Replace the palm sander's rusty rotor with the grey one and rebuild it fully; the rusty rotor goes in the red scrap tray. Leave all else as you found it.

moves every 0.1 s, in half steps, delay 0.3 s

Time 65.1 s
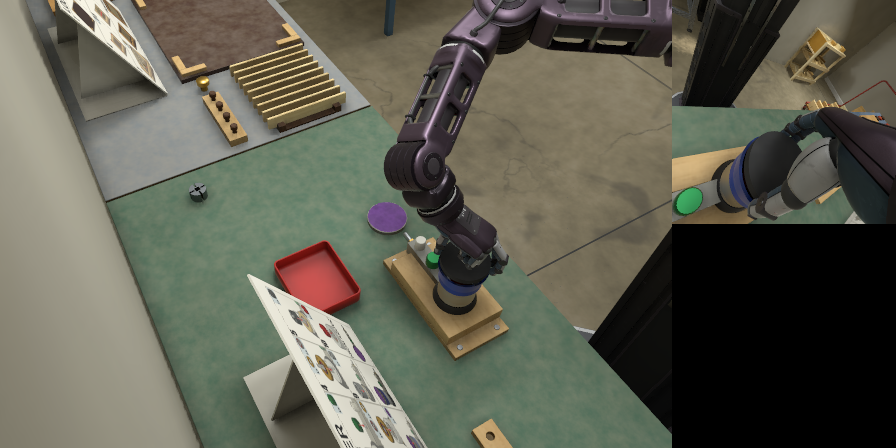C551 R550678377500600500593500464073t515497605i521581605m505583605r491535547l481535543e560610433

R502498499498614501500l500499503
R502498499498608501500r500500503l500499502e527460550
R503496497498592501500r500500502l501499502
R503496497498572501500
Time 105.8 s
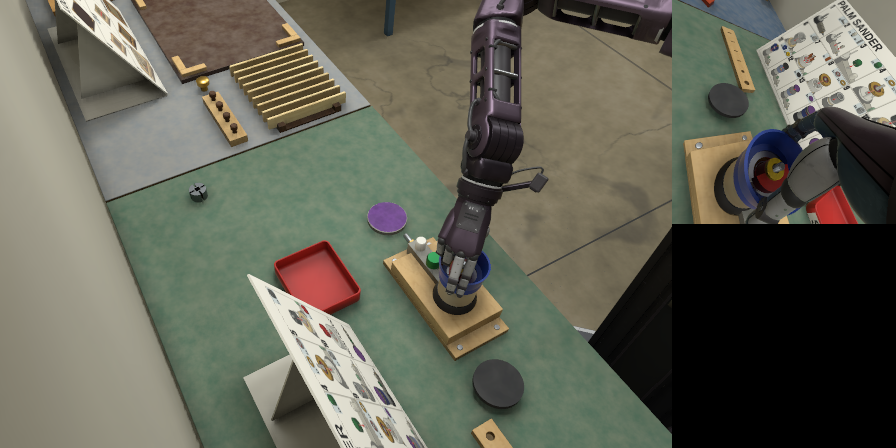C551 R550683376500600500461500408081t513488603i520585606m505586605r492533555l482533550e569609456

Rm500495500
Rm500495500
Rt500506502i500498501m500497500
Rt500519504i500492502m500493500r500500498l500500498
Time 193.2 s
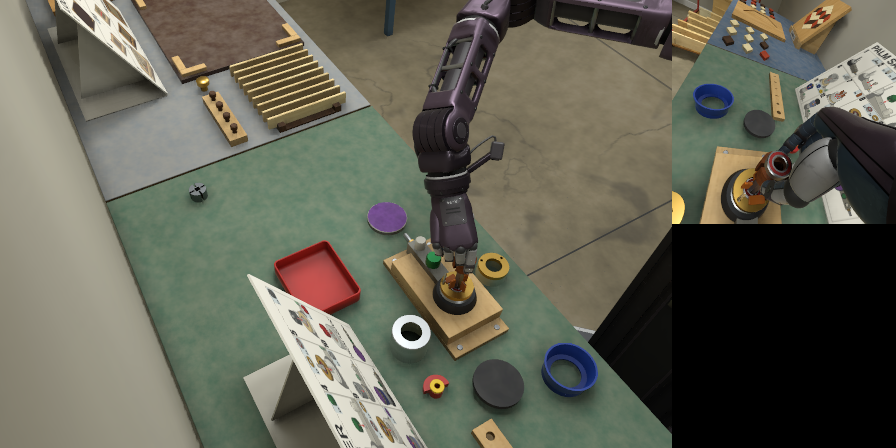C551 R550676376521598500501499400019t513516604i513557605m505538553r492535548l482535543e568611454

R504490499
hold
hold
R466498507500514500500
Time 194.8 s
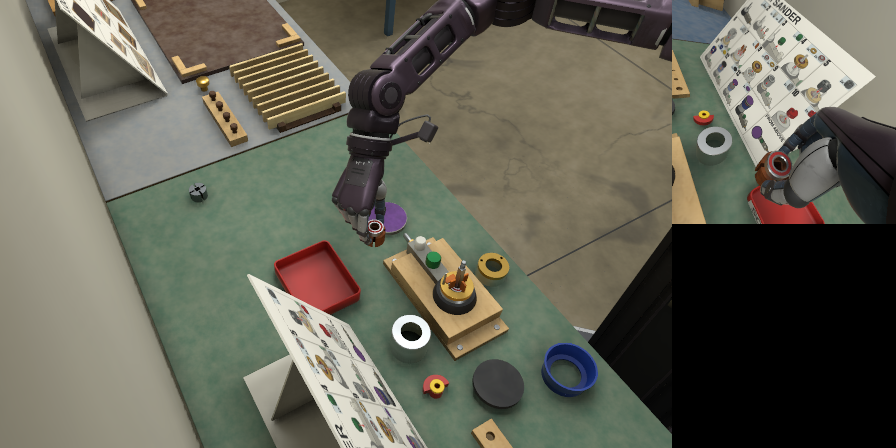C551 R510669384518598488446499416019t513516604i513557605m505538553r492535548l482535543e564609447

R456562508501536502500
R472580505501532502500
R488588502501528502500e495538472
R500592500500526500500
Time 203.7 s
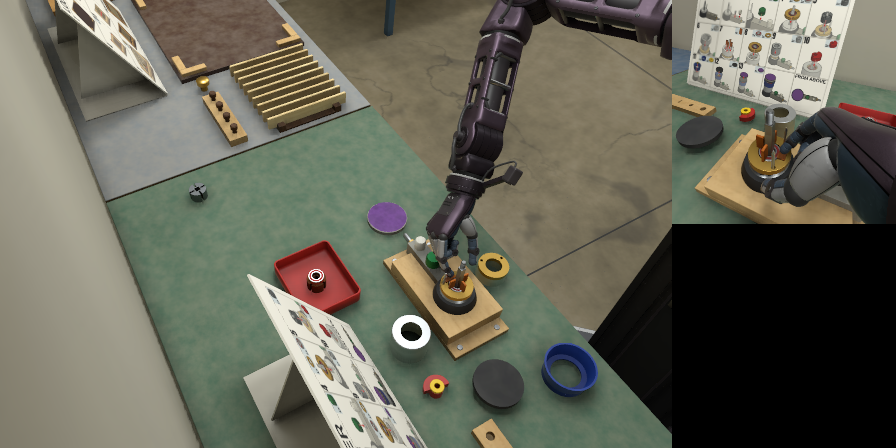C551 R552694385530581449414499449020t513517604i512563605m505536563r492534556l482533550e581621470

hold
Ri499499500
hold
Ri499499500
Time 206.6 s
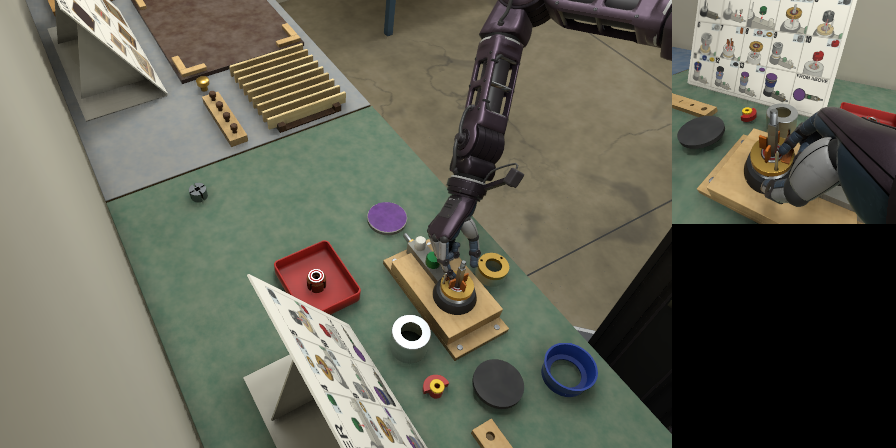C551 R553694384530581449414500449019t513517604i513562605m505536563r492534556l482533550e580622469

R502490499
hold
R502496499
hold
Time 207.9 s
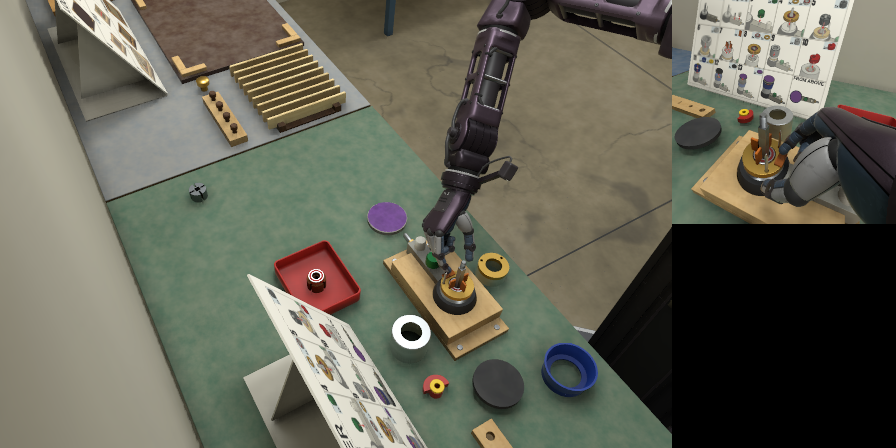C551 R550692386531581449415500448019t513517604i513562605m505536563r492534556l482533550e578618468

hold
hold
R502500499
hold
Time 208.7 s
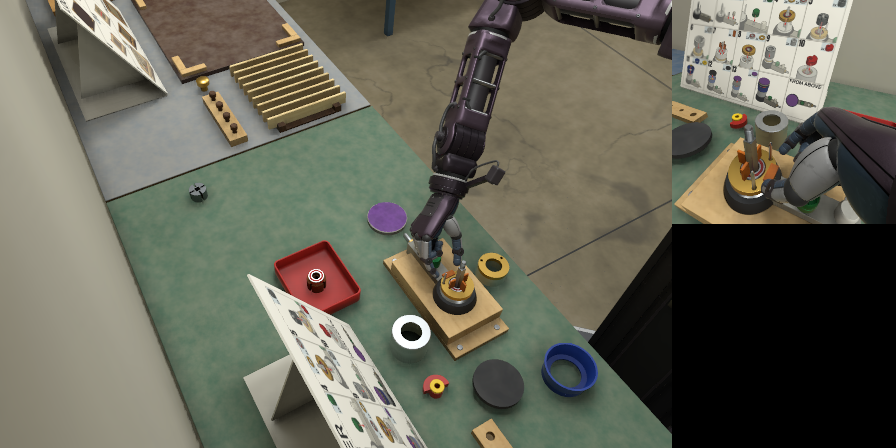C551 R545693384531581449415500448019t513517604i513562605m505536563r492534556l482533550e575616464

R502506499
hold
hold
hold
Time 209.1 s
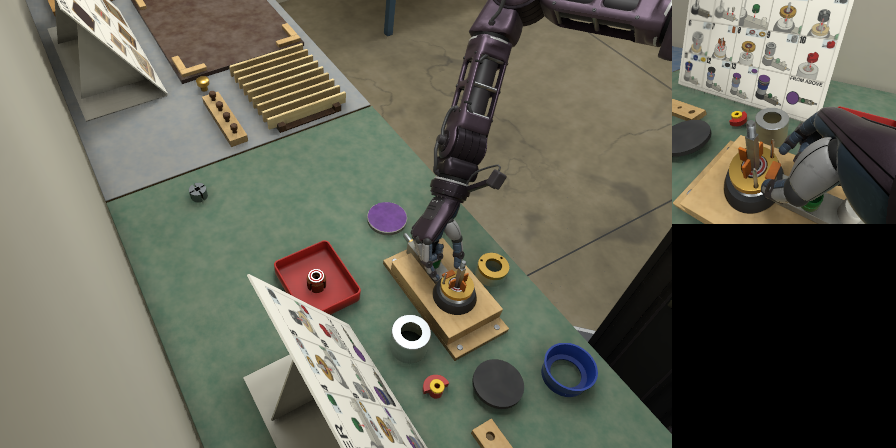C551 R546694383530581450414500449019t513517604i513562605m505536563r492534556l482533550e575619464

Rt500505500i500495500
hold
Rt500505500i500495500
Rt500504500i500495500
Rt500504500i500495500
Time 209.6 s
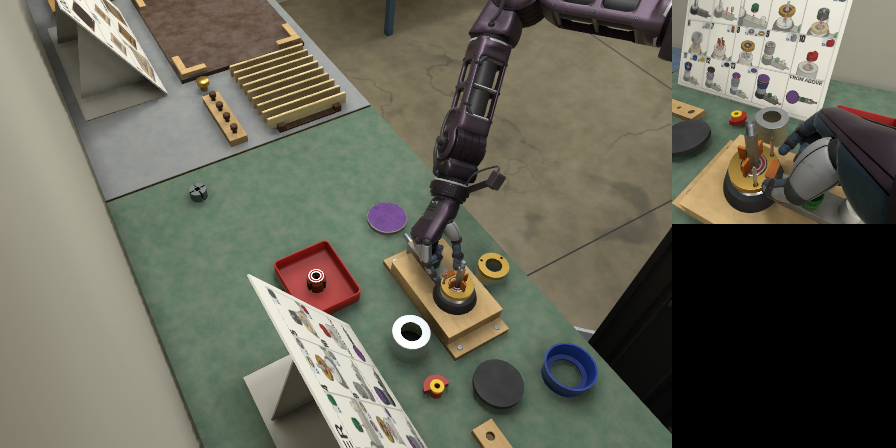C551 R546695383530581449414500449014t513520604i513558606m505536563r492534556l482533550e576619464

Rt500504500i500494500
Rt499504500i500494500
Rt500503499i500496499m500500499r500500499l500500499
Rt500505498i501495498m500500498r500500498l500500498
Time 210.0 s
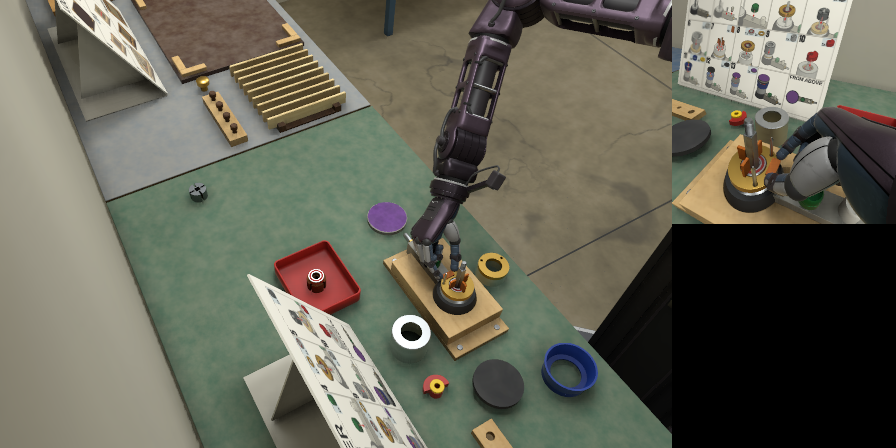C551 R546695383530581449414500449008t513524605i513554606m505536563r492534556l482533550e576619464

Rt500507498i501494498m500500497r500500497
Rt500508498i501493498l501500498
Rt500507499m500500497r500500498l501500498
Ri501495499r500500498
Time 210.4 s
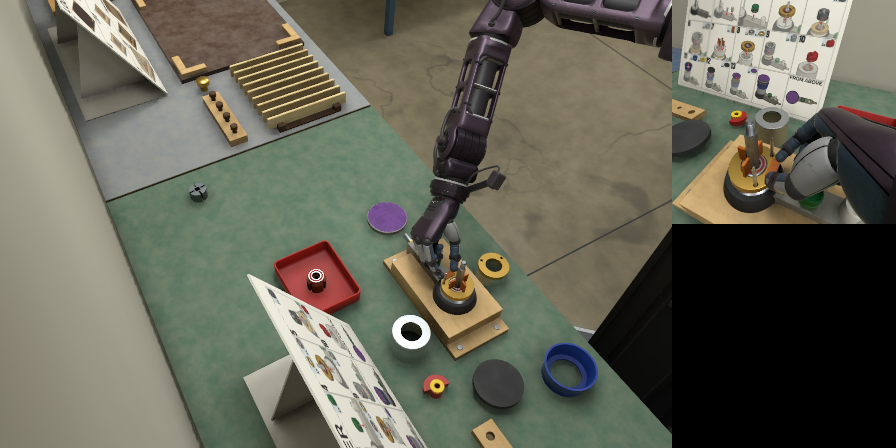C551 R546695383530581449414500449005t513526604i513550605m506537561r492534554l482533549e576619464

Rm500500497r500500498l500500498
hold
hold
R501500497
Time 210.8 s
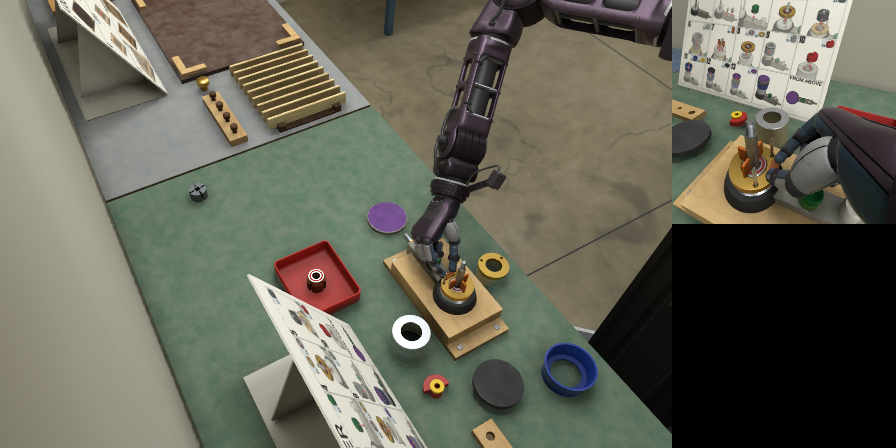C551 R546694383530581449414500449001t514529604i514548605m506537558r492534551l482533547e576619464

Rr500501499l500501499
R501498497
R501496497t499503499i500497499
R501494497
R504494499t500503499l500500501
Rr499500501
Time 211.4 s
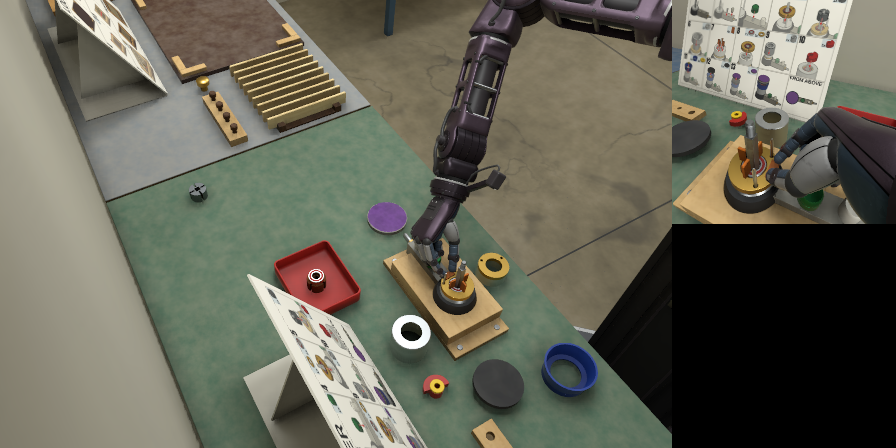C551 R546694383530581449414500449001t513528604i514548605m506537556r492534550l482534545e575619464

hold
hold
R499490503
R494478508503500501500
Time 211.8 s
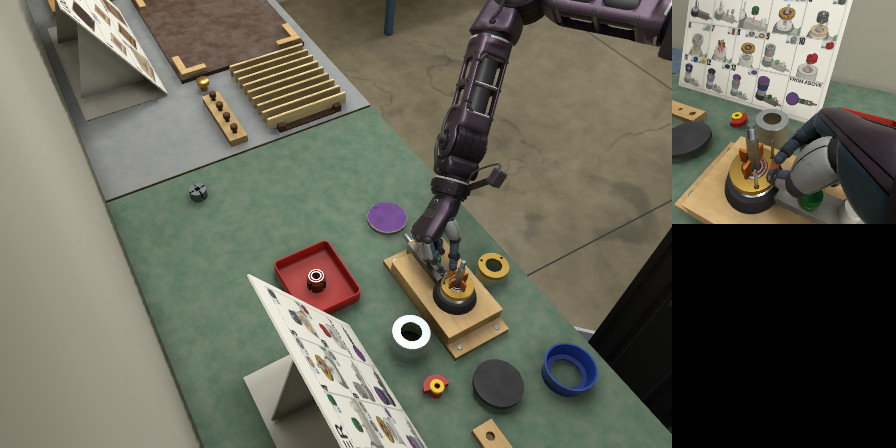C551 R546693383530581449414500449001t512528604i514548605m506537556r491534551l482534546e576618465

R490466520509498508500
R484460530516494516500
R480462542522490524500e514454519
R475468546526488527500
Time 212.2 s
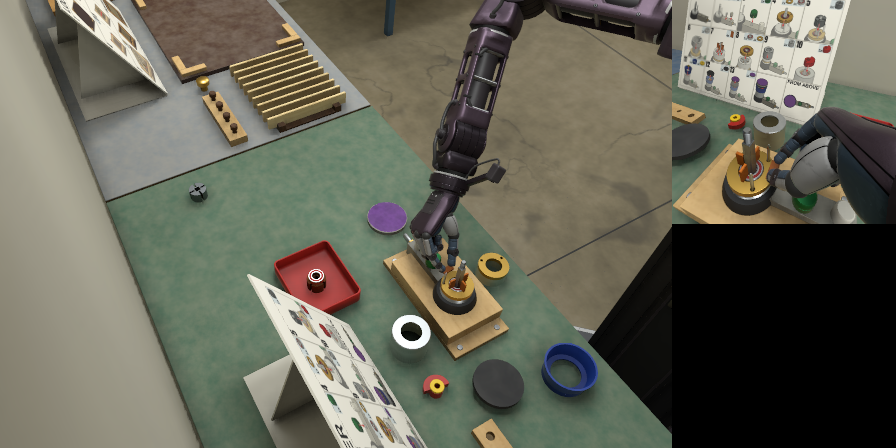C551 R545691384530581450414500449001t512528604i514548605m506537556r491534551l482534546e575616465

R472486549530488528500e517488522
R467500546530488528500e514504519
R466510545530488528500
R464512545528488529500
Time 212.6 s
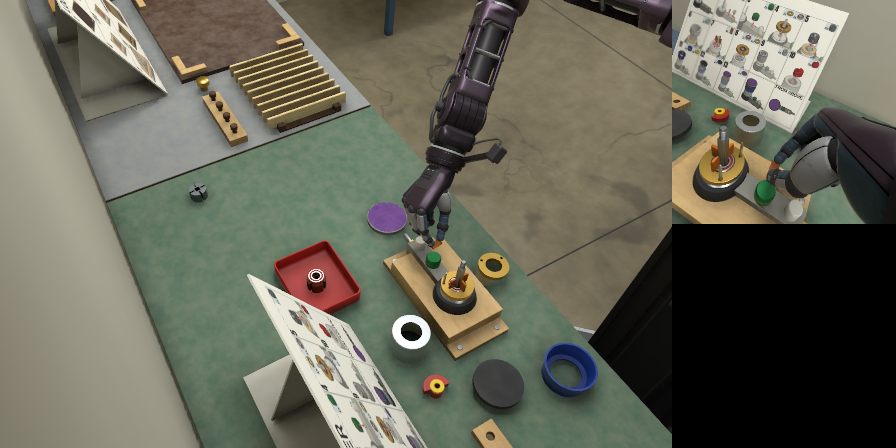C551 R539684394517593467419494442001t512528604i514548605m506537556r491534551l482534546e578607469

R466514545529488531500
R467516546529488531500
R467514546528488529500
R465514547528488529500
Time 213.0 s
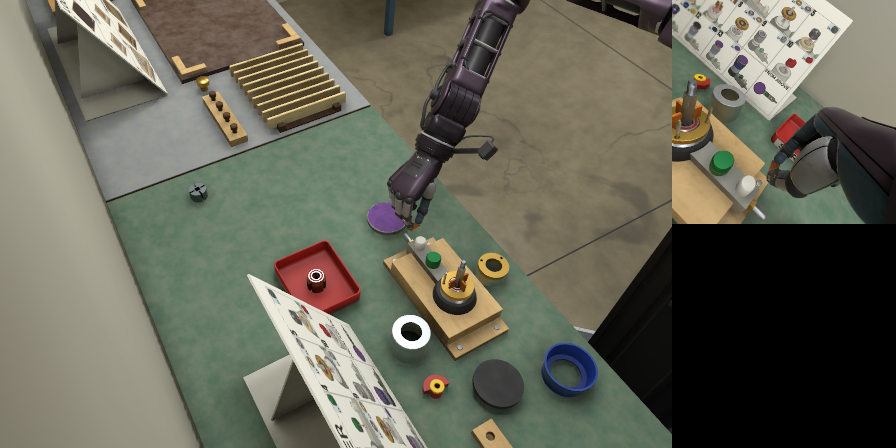C551 R532687404500599486425491434001t513528604i514548605m506537556r491534551l482534546e580609471

R465514547528488529500
R465516547529490531500
R467518546529490531500
R468520546529488531500e510528505
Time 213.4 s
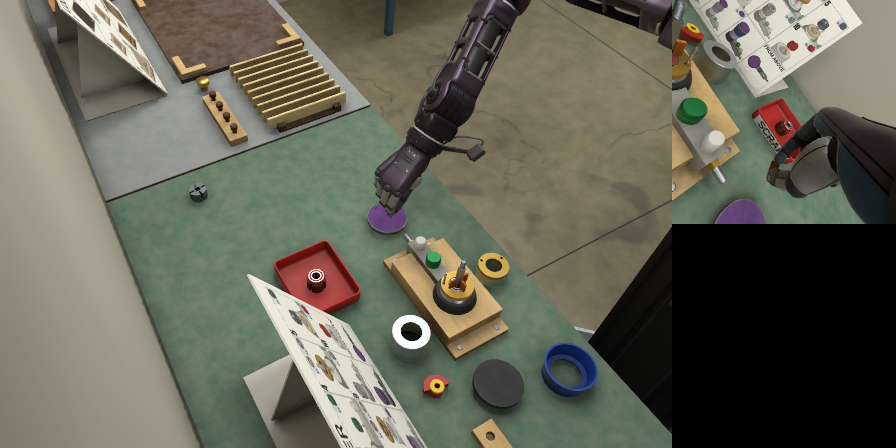C551 R524690414482598504433490427001t513528604i514548605m506537556r491534551l482534546e581610472

R470524543528488529500e507532502
R470528545531488530500
R471530541528488529500
R472534538528488529500
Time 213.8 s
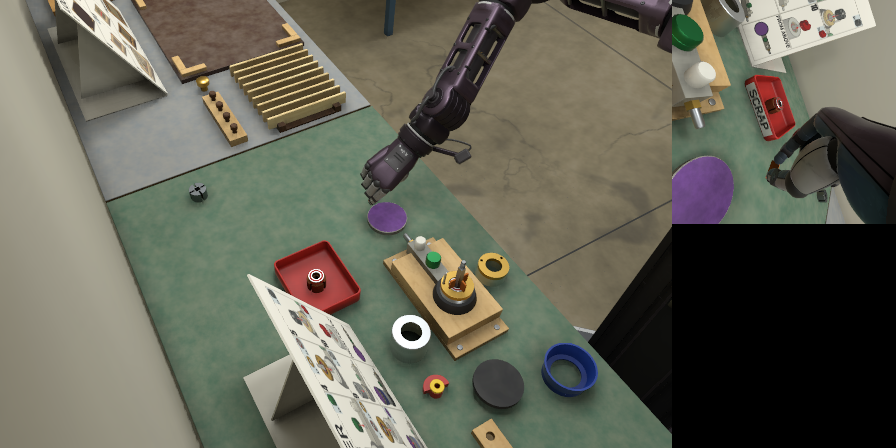C551 R518693422465592518439492421001t513528604i514548605m506537556r491534551l482534546e582613472

R474538538528488529500
R474538538529488531500
R477540535526490529500
R480540529522490524500
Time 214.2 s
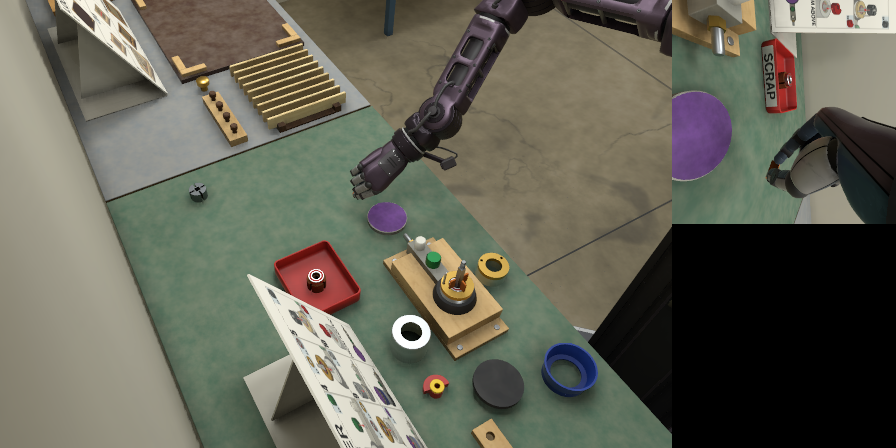C551 R511699431446579531447497415001t513528604i514548605m506537556r491534551l482534546e582618472

R488540516516494516500
R496536508
R502522499
R502508499500500500500
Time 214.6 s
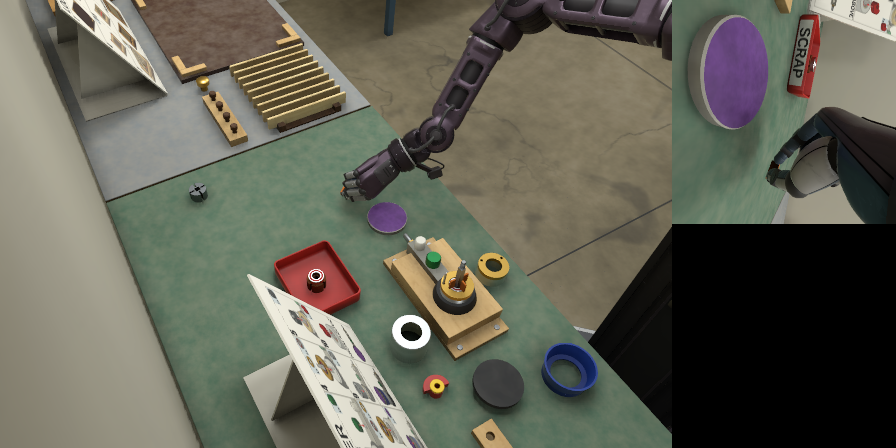C551 R506708439431562538453502412001t513528604i514548605m506537556r491534551l482534546e581627468

R502500499
hold
hold
R502502499490500507500
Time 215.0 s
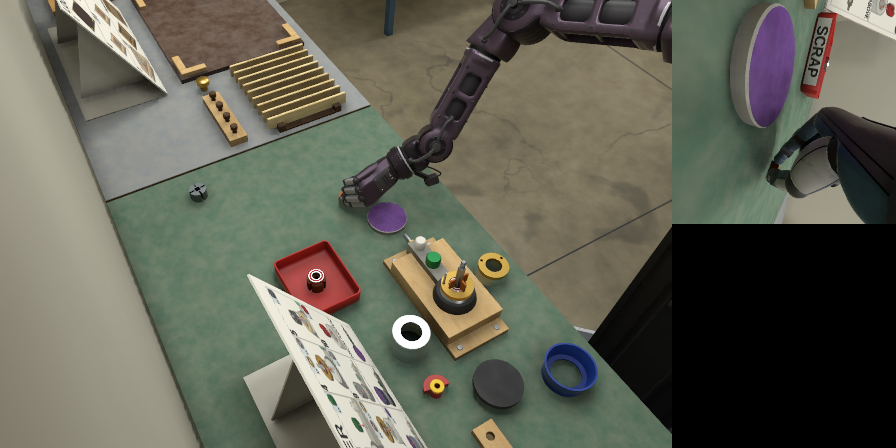C551 R506711439431561539453503412001t512528604i514548605m506537556r491534551l482534546e580629466

R504506499481500512500
R504506499482500510500
R504504499
hold
hold
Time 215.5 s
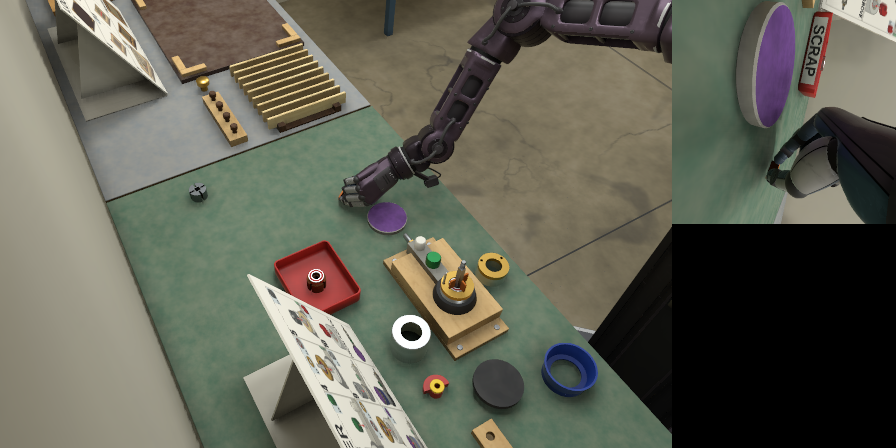C551 R506711439428560535453496412001t512528604i514548605m506537556r491534551l482534546e581631467

R501500497
hold
hold
Rm500500501
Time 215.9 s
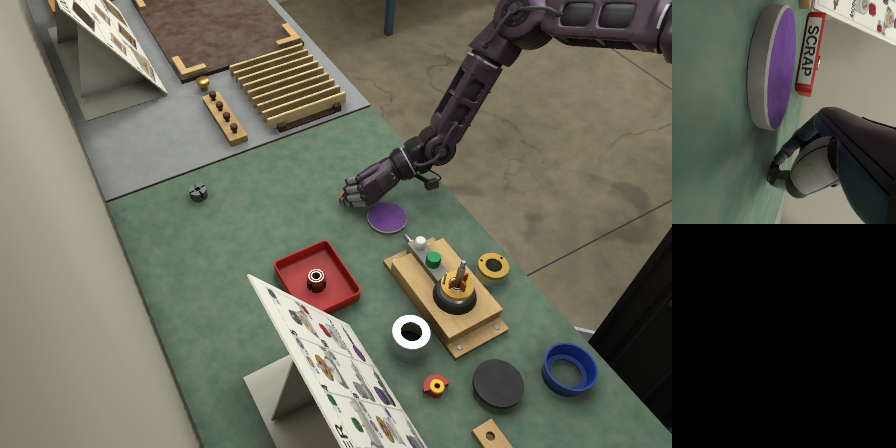C551 R506712439427560533453492412001t512528604i514548605m506537556r491534551l482534546e581632466

Rt501501500i500500499m500500502r500500502l500500501
Rt500499500i499503500m500500504r500501503
Rt500498500i499504500m500500504l500500501
R501498497t500494501i499508501m500500504r500500502l500500501
Rl500500501
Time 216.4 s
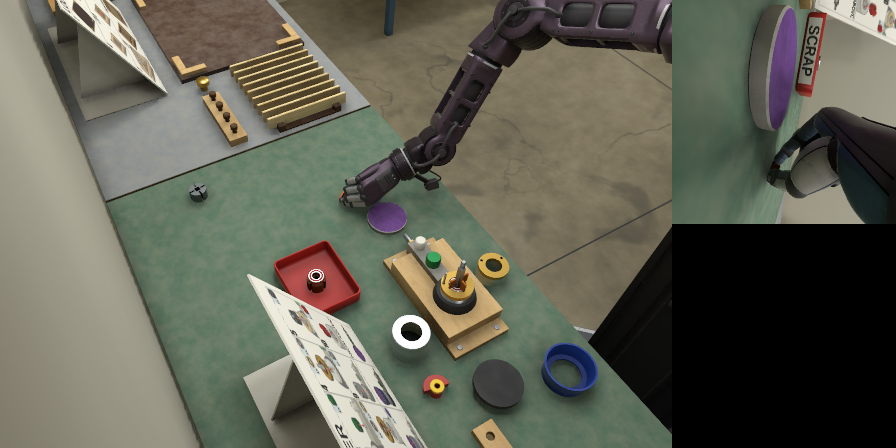C551 R506712439427560533453492412002t512528604i514548605m506536558r491534552l482534547e581632466

R503498497i500504500l500500501
Rt501498500r500499501
Rl501500501
hold
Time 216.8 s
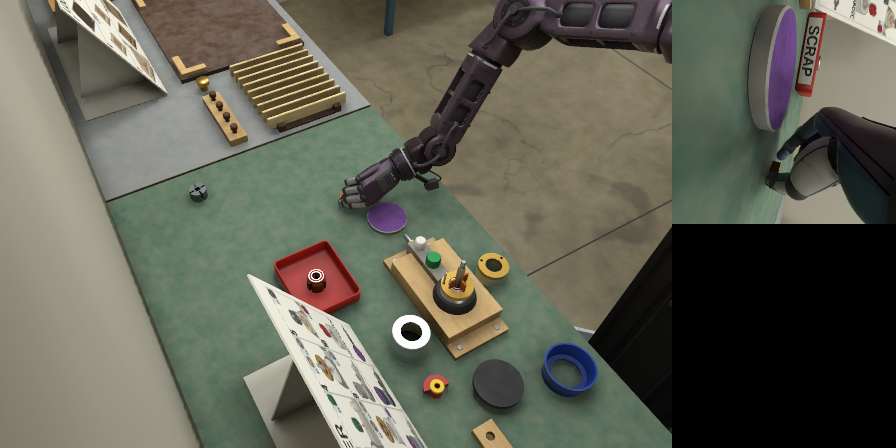C551 R506712439427560533453492412009t512524605i513555606m506536562r491535554l481534548e581632466

R503498497
R507496496
R509490495499500498500l500499501
R509484495495498491500
R509478495491498484500
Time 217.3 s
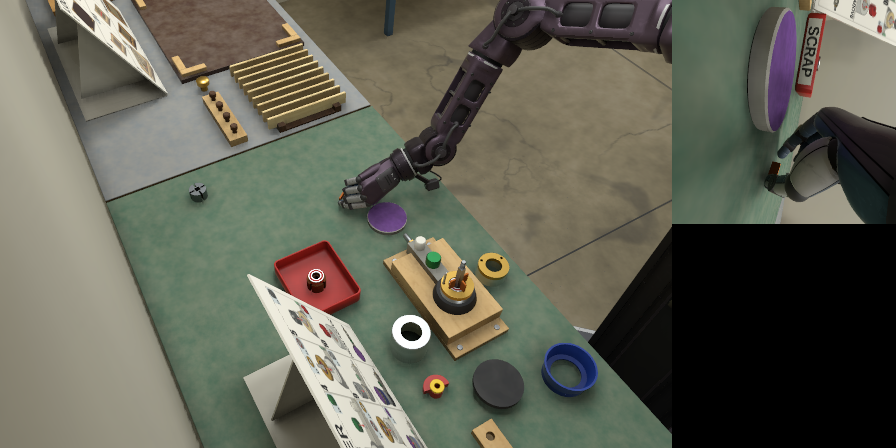C551 R506712439427560533453492412011t512523605i513556605m506536563r491534555l482534549e581632466

R505472496488498476500
R505470496485498471500
R503468497483496468500
R503474497487496473500
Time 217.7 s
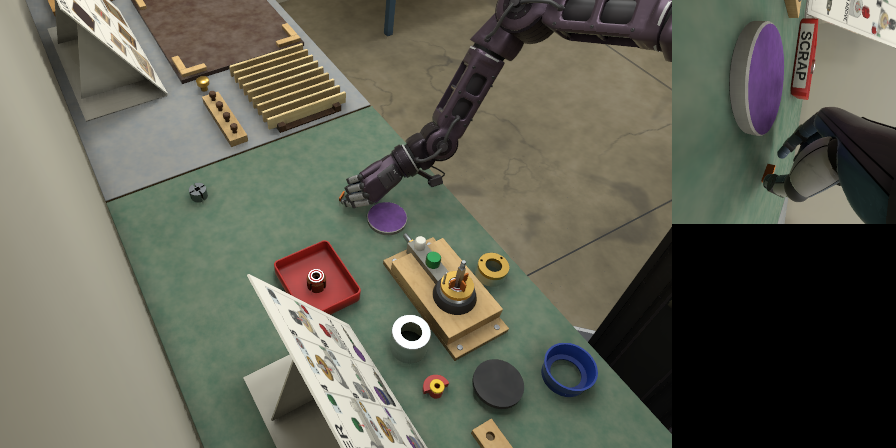C551 R508709438431566530453492412011t513522605i513556605m506536563r491534555l482533550e583628470

R503484497493498485500
hold
hold
R501498497
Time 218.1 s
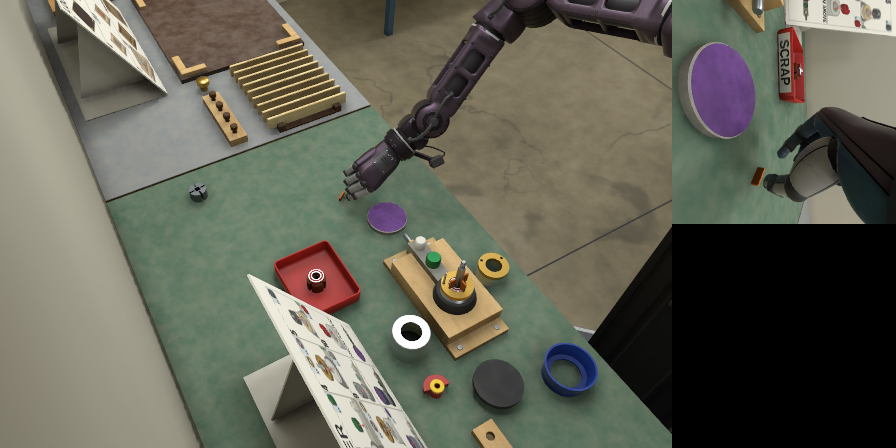C551 R509705438443579523454492412011t513522605i513556605m506536563r491534555l482533550e584623472

R501492497498502501500
R499470498492512496500
R497444499484526490500
R497426499479534488500
R499424498477536486500
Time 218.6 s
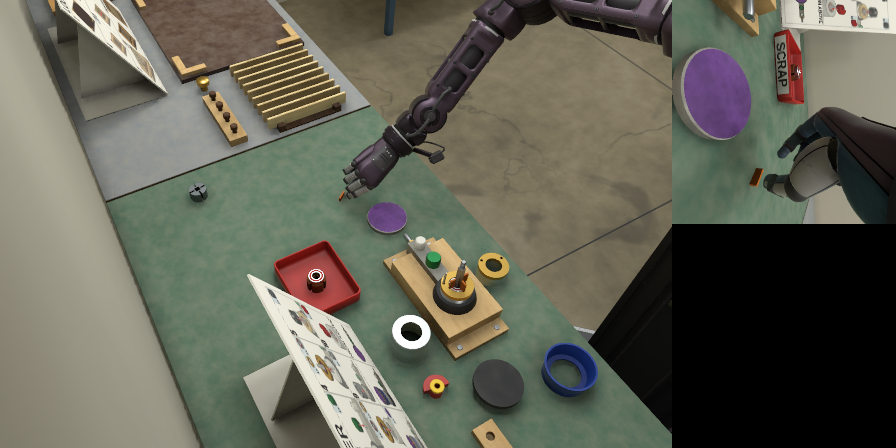C551 R509704437445581521453492412011t513522605i513556605m506536563r491534555l482533550e584623472

R500426500477534486500
R498428501476534485500
R496432506476534485500
R492440509478536484500
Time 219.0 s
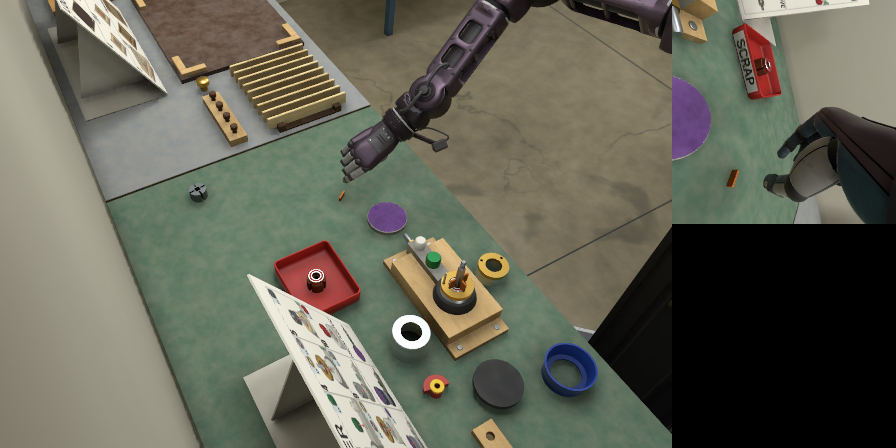C551 R509693437455587521437485424011t513522605i513556605m506536563r491534555l482533550e585615475

R490452514479536486500
R485462518477534486500
R482472523477534486500
R480480523477536486500
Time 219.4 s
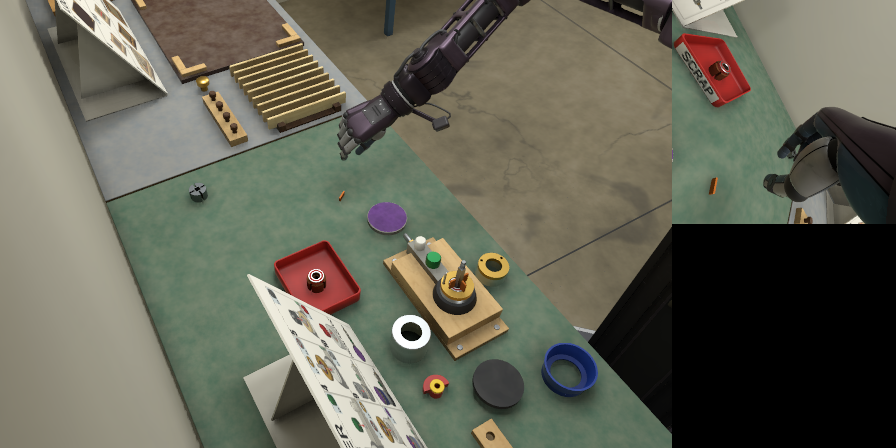C551 R508679439470594515418482446011t513522605i513556605m506536563r491534555l482533550e589611479

R480486523479536486500
R479490526479536486500
R476492531477534486500
R475494533477534486500
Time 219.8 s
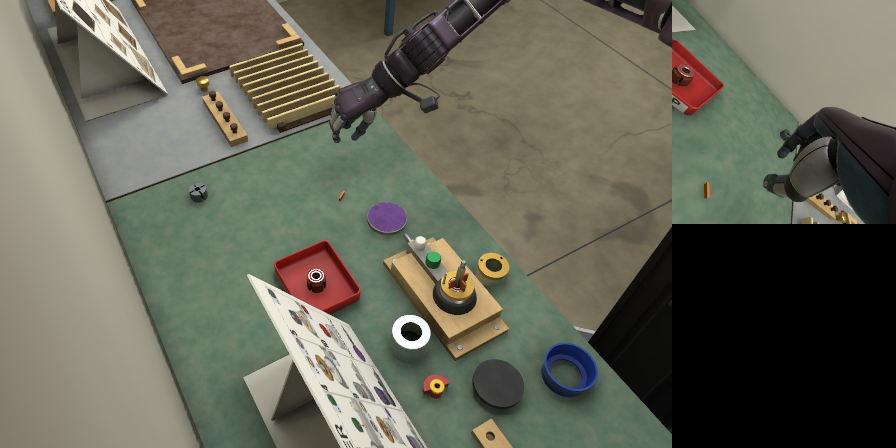C551 R505674442479598507408483466011t513522605i513556605m506536563r491534555l482533550e589610479

R475498533477534486500
R475500533479536486500
R473498534479536488500
R475498533479532488500
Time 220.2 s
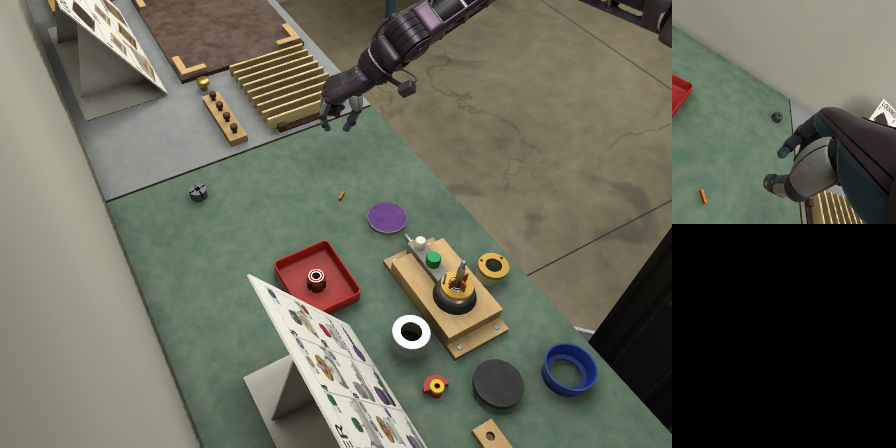C551 R500673449490599493401490493011t513522605i513556605m506536563r491534555l482533550e586610476

R484498522487522492500
R495498510495510497500
hold
hold
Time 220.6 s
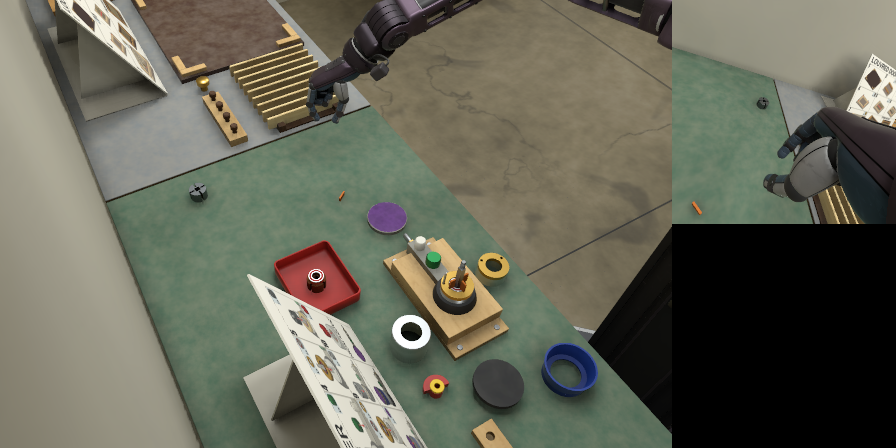C551 R496673454496598482401498514011t513522605i513556605m506536563r491534555l482533550e583610474

hold
hold
hold
B502495503
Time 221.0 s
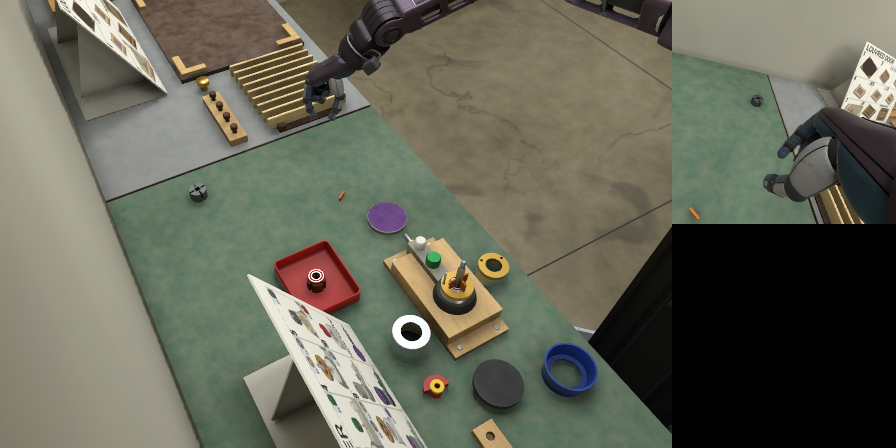C551 R495673456496598480402500519011t513522605i513556605m506536563r491534555l482533550e583610473

B505486509
B509476516
B513467522
B516459527
B518453531
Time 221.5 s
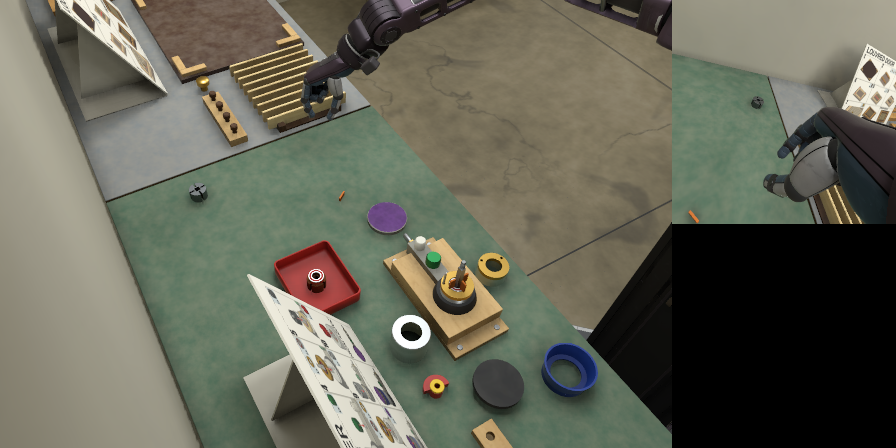C551 R493672455496598480402499517011t513522605i513556605m506536563r491534555l482533550e580610474

B520448535
B521447536
B522447536
B521448535
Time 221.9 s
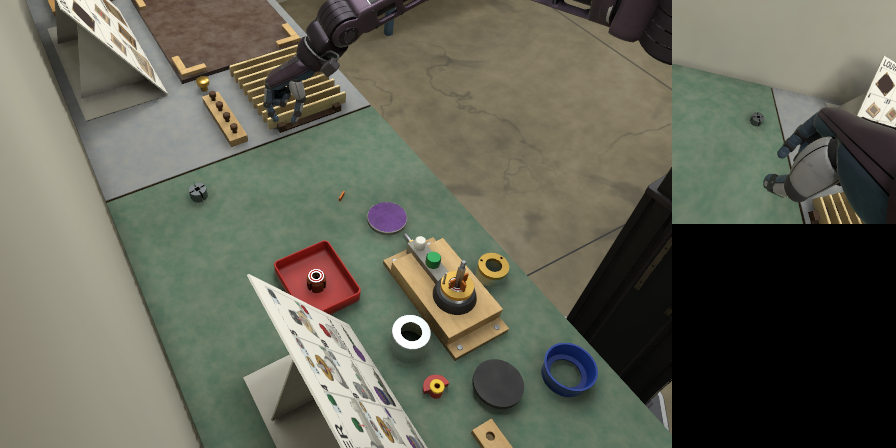C551 R474673453498598480401500510011t513522605i513556605m506536563r491534555l482533550e560610477

B519452533
B516457529
B514464524
B511473518
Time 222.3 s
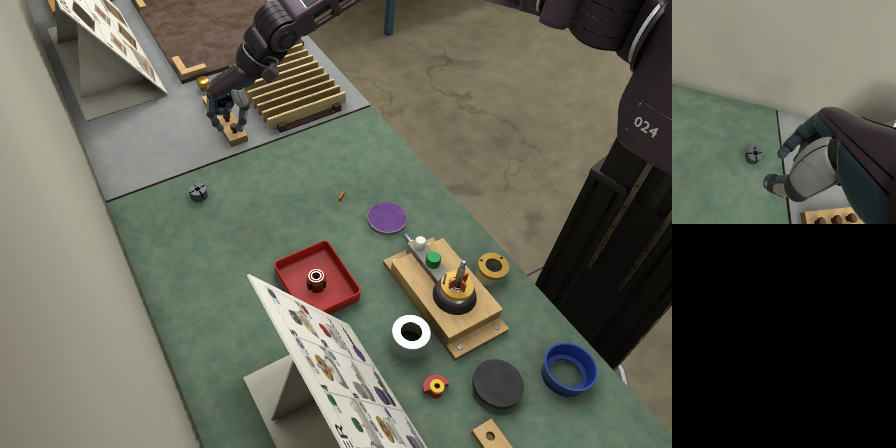C551 R447673446500598480400500498011t513522605i513556605m506536563r491534555l482533550e527610480

B507483512
hold
hold
hold
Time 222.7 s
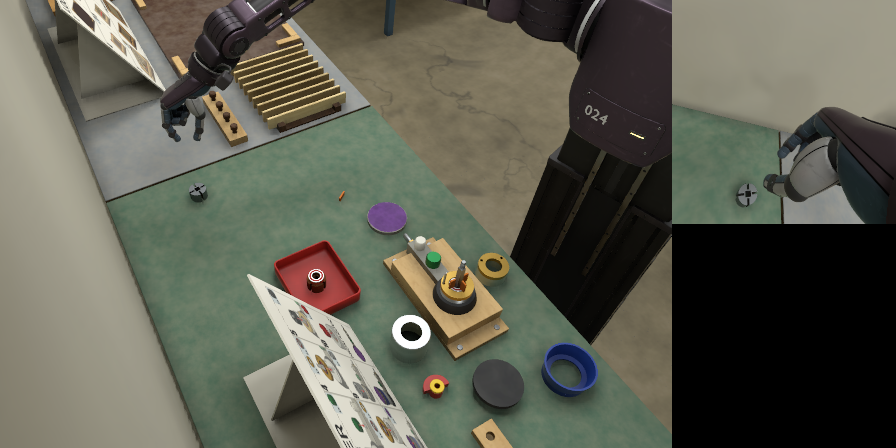C551 R433673441502598480400500492011t513522605i513556605m506536563r491534555l482533550e514610480

hold
hold
hold
hold
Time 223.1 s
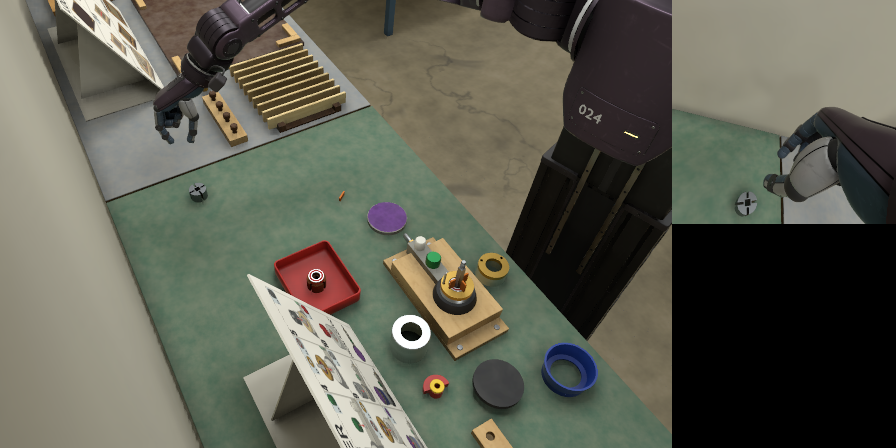C551 R432673439501598480400500491011t513522605i513556605m506536563r491534555l482533550e512610480

hold
R505534509t500494500i500506500
R506574519t500486500i500514500
R504600518500502500500
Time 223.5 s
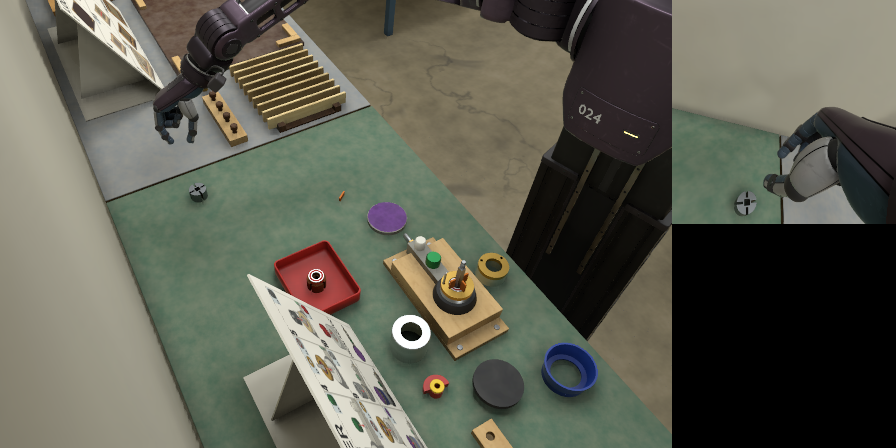C551 R432673440502598480400500491011t513522605i513556605m506536563r491534555l482533550e512610480

R502604508
R504602499
R505598496
R504564499
